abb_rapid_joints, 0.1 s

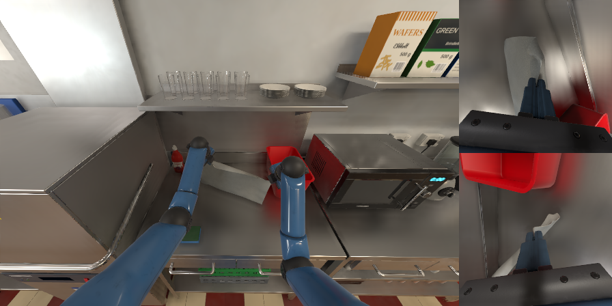R joints -2 31 116 0 -113 -108, 629 -199 261, 56 2 -83, -78 -34 -53, 2. L joints -7 53 63 0 -85 -120, 806 124 226, 53 -6 -85, 66 -59 46, 3. Torso joints 730. Camera 119 1 774, 82 1 -58, 1 -100 0
T_ROB_R: MoveAbsJ [-1.8,30.9,115.6,-0.1,-112.5,-108.3], vmax, fine, tool0;
T_ROB_R: g_MoveTo 1.9;
T_ROB_L: MoveAbsJ [-7.3,53.2,63.4,-0.2,-84.6,-120.1], vmax, fine, tool0;
T_ROB_L: g_MoveTo 2.6;
Set_torso [730.4];

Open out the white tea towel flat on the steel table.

T_ROB_R: MoveAbsJ [-0.5,36.2,112.2,-0.5,-111.9,-109.7], vmax, fine, tool0;
T_ROB_R: g_MoveTo 2.5;
T_ROB_L: MoveAbsJ [-8.0,56.0,61.5,-0.6,-80.6,-120.7], vmax, fine, tool0;
T_ROB_L: g_MoveTo 4.8;
